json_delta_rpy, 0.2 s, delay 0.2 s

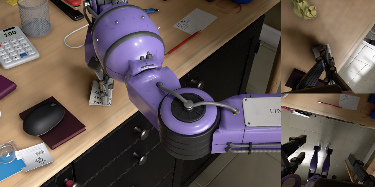R 525 -13 1051, 0 0 -100, 0 -100 0, 128. L 715 305 788, 0 0 -100, -77 -63 0, 0. Camera 129 890 1554, 46 -56 -68, -75 -66 4

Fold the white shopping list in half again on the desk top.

{"left": {"position": {"x": -1.4, "y": -1.1, "z": 25.8}, "grip": 0.31}}
